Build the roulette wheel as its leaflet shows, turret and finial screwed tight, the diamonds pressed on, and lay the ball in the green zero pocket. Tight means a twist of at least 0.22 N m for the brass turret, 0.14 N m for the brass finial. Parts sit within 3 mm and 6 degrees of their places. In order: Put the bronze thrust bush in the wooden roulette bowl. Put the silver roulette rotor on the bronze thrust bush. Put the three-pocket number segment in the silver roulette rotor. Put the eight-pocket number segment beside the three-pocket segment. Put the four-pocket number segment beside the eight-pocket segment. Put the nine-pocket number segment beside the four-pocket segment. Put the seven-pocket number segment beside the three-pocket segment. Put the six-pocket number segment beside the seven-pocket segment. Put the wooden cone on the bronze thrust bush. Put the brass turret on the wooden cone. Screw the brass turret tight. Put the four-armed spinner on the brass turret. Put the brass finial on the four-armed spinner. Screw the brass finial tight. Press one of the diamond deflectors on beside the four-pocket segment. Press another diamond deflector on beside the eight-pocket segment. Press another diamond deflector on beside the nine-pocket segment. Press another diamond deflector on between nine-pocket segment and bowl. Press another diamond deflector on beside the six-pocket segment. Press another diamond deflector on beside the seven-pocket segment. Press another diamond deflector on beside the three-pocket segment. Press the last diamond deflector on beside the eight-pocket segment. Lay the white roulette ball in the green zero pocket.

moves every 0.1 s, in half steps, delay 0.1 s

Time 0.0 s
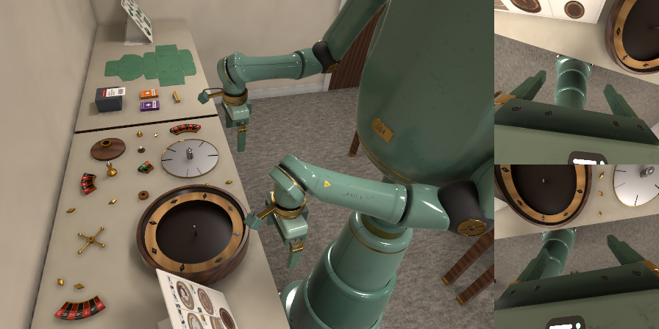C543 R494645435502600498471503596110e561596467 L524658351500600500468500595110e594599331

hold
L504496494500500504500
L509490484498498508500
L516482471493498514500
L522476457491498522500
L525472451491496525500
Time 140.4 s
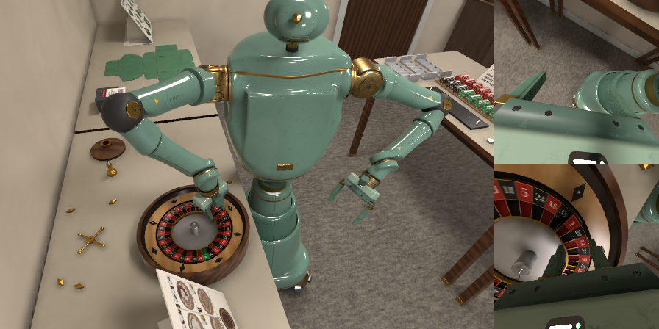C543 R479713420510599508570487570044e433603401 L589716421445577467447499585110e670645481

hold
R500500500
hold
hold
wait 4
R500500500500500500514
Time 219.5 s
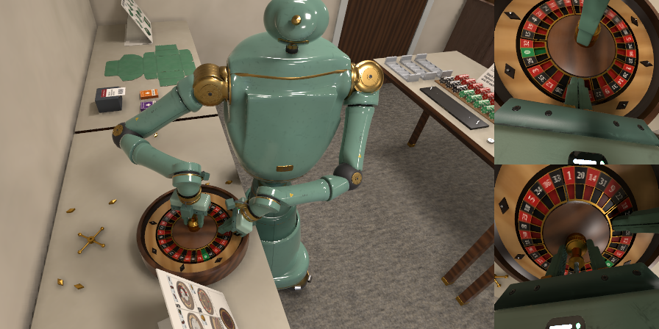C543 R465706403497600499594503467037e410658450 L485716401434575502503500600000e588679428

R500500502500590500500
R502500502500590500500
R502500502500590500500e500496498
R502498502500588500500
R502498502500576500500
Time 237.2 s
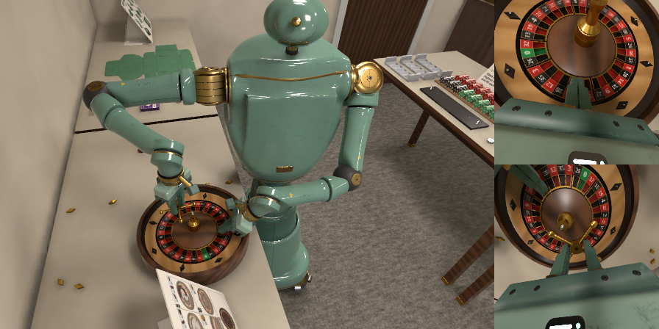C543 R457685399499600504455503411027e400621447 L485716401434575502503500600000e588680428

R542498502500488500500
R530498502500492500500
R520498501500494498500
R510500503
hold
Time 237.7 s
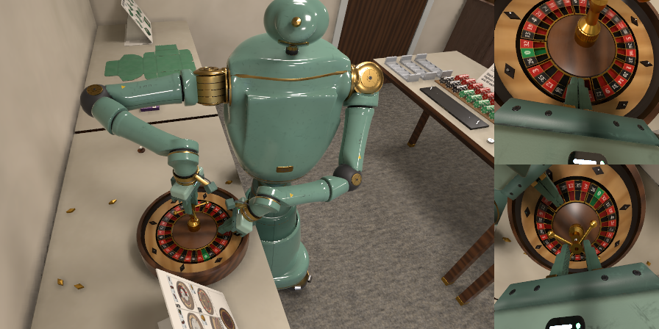C543 R466685400500600504463503407027e403618437 L485716401434575502503500600000e588680428

hold
R500498500
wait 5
R500504502500500502500
R498510502
R498510504498500500500
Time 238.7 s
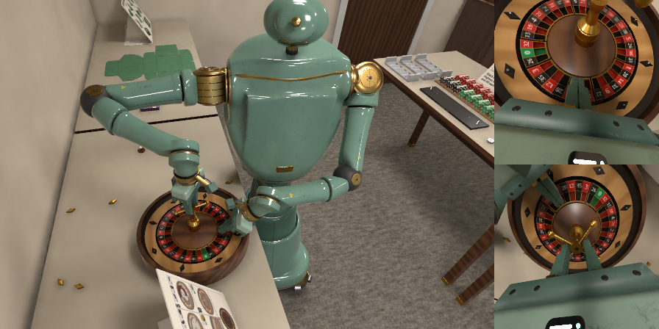C543 R466686400499600504463503407027e403618436 L485716401434575502503500600000e588680428

R498508504498500500500
hold
R500500500
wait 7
R500500500
R500502500
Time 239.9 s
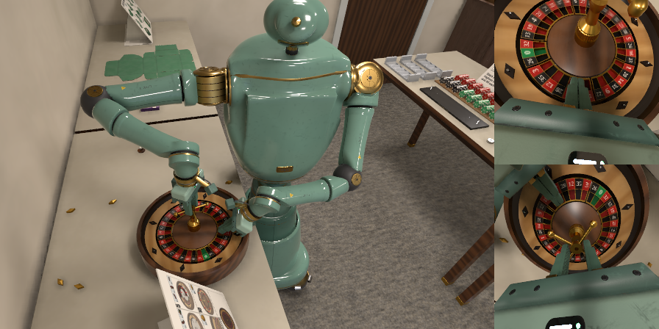C543 R466688400499600503463502407027e403618437 L485716401434575502503500600000e588680428

hold
R500504502
R502506502
R502504500
R500502500
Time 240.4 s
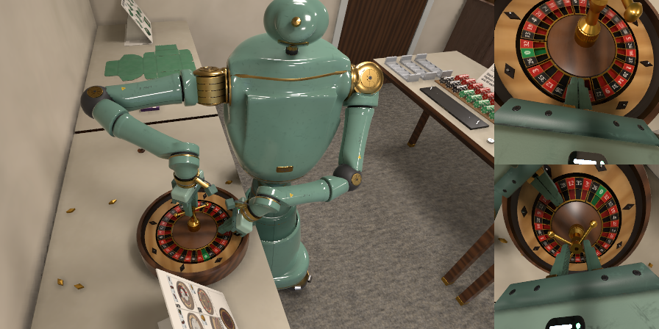C543 R466689400499600503463502407027e403619436 L485716401434575502503500600000e588680428

hold
hold
hold
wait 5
R502502500
R500506500
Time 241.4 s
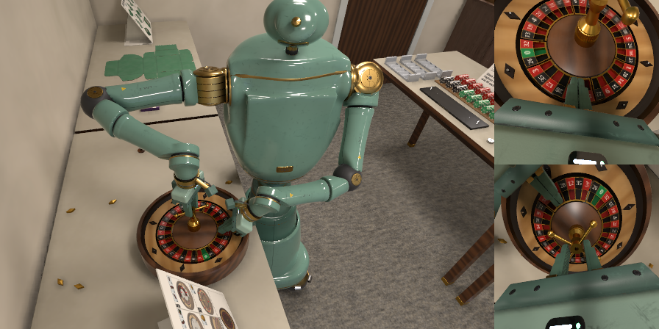C543 R466689400499600503463502407027e403619436 L485716401434575502503500600000e588680428

R500508502
R500506502
R500506500
R500508500
R502508502
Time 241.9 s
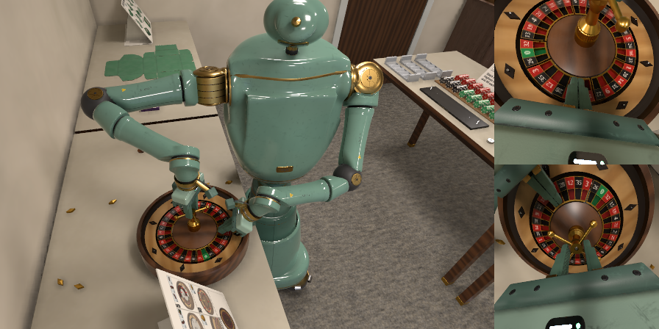C543 R466692400499600503463502407027e404619436 L485716401434575502503500600000e588680428

R502506502
R500504500
hold
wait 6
R500500500500500500517
hold
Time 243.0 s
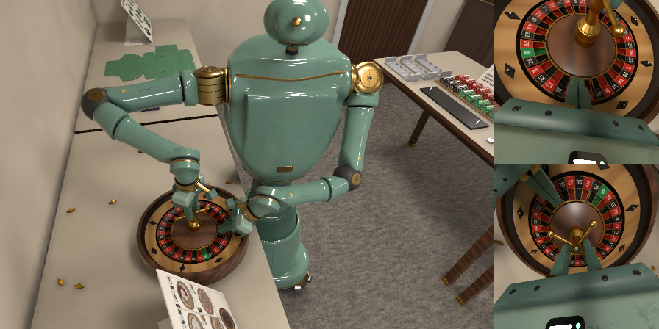C543 R466693400499600503463502407027e404620435 L485716401434575502503500600000e588680428

hold
hold
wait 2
R500494502
R500484502
R500472500
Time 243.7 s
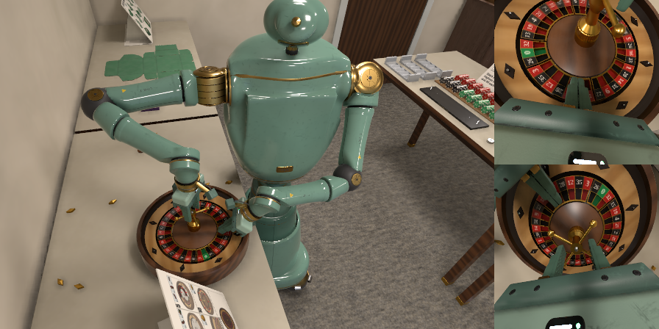C543 R466692400499600503463503407044e404620435 L485716401434575502503500600000e588680428

R502462500
R502466500
R500484500
R500496500e502492498
hold
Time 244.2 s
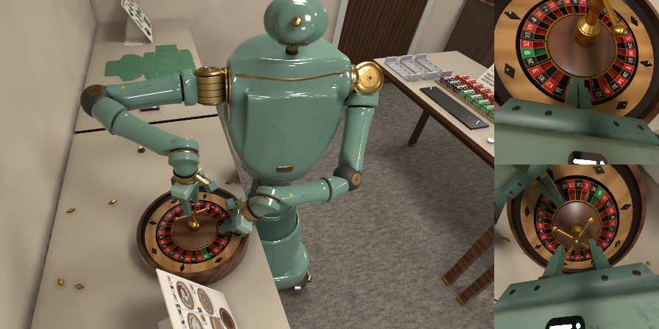C543 R466686400499600503463503407044e403618437 L485716401434575502503500600000e588680428

hold
hold
hold
Re500512502
Re498520504
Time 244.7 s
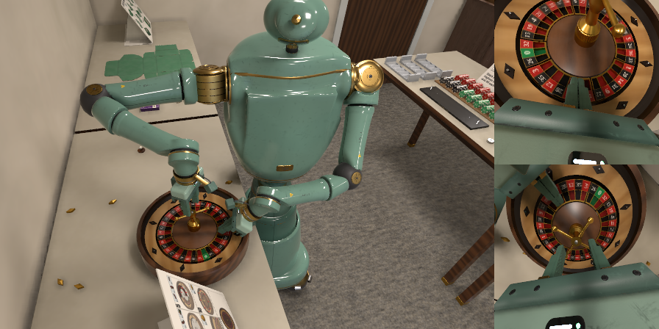C543 R466686400499600503463502407044e403617437 L485716401434575502503500600000e588679428

Le502498502
Re500518504
Le500494504
Re500528506
Le500490506
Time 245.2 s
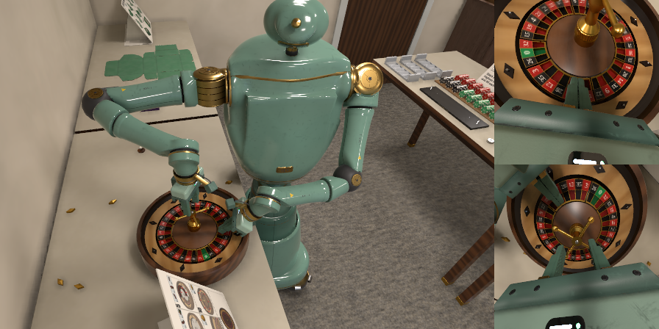C543 R466685400499600503463502407044e403621438 L485715401434575502503500600000e588681427

Re500528508
Re502530506 Le500488504
hold
Re502520506
Re502528506
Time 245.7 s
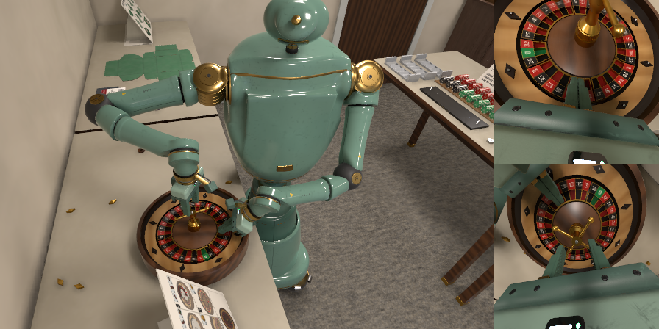C543 R466686400499600503463503407044e403626439 L485716401434575502503500600000e588679428

Re502528506
Re504528504
Re504532506
Re506538506
Re510544507
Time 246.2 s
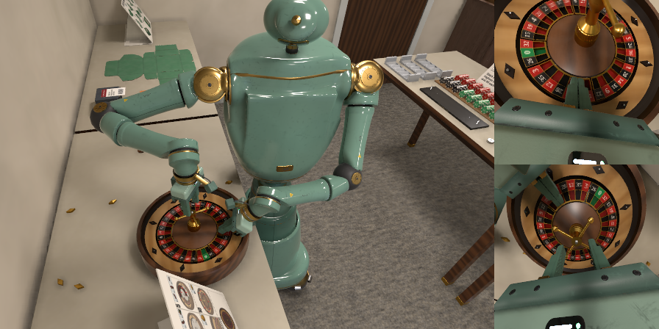C543 R466686400499600503463503407044e403634441 L485716401434575502503500600000e588679428

Re512550509
Re516556509
Re522562509
Re524562507
Re520546505
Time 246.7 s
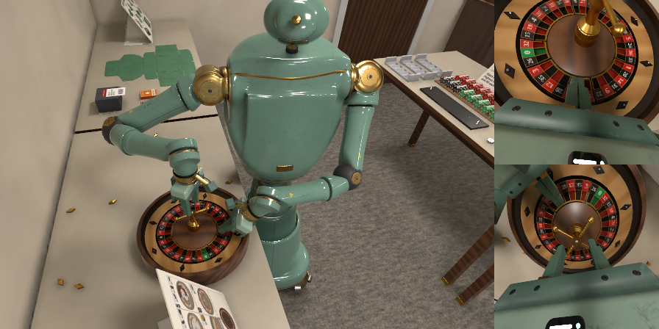C543 R466685400500600503463503407044e407648443 L485716401434575502503500600000e588679428

hold
hold
hold
R488500503
R471500508
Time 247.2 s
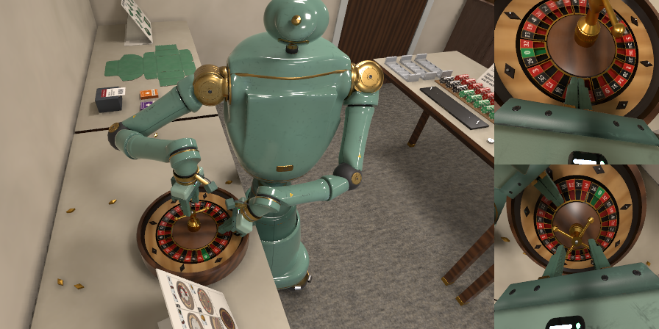C543 R466686400499600503463503407044e409654444 L485716401434575502503500600000e588679428

R451500513e487496553
R435500516
R419502519500502502500
R407502523
R404504531e505512590
